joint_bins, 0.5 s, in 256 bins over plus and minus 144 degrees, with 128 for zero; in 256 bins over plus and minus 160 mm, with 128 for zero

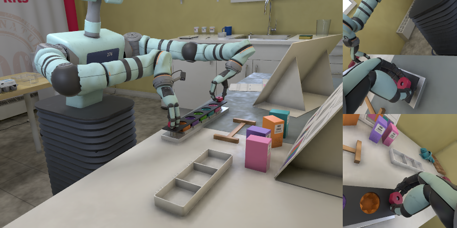R joints 90 51 -64 100 100 -134 155, 609 -179 57, 1 0 -100, 71 -71 0, 22, tips 10 22 104, 21 56 105, 5 57 105. L joints 92 36 -49 43 151 -124 -48, 629 132 57, -1 -2 -100, 50 86 -2, 22, tips 15 -23 104, 20 -57 105, 5 -57 105. Torso joints 131. Base. Camera 1070 -879 384, -52 79 -33, 84 54 -5

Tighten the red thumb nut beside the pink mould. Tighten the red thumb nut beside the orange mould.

125 130 132 131 123 133 116 80 122 115 131 129 136 130 128 136 131 125 132 129 137 123 137 134 81 130 140 132 129 121 130 128 120 130 128 128 128 128
